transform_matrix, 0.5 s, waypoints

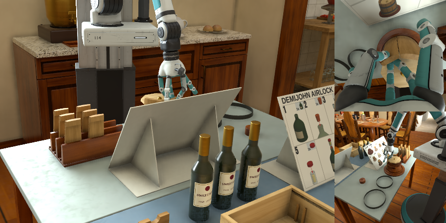R 473 213 164, 11 9 -99, -74 -65 -14, 11, tips 0 -16 147, 89 -29 145, 7 10 146, -7 10 146, -100 -33 140. Base. Camera 1796 -152 624, -91 23 -35, 23 97 4
matrix: 0.658 -0.745 0.111 0.473 -0.753 -0.652 0.089 0.213 0.006 -0.142 -0.990 0.164; gripper: 0.011; thumb: 0.000 -0.016 0.147; index: 0.089 -0.029 0.145; middle: 0.007 0.010 0.146; ring: -0.007 0.010 0.146; little: -0.100 -0.033 0.140
base: 0.000 0.000 0.000

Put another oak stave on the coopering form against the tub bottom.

matrix: 0.690 -0.716 0.105 0.474 -0.723 -0.684 0.092 0.208 0.006 -0.139 -0.990 0.179; gripper: 0.022; thumb: 0.000 -0.023 0.147; index: 0.093 -0.031 0.143; middle: 0.012 0.016 0.146; ring: -0.012 0.016 0.146; little: -0.102 -0.033 0.138
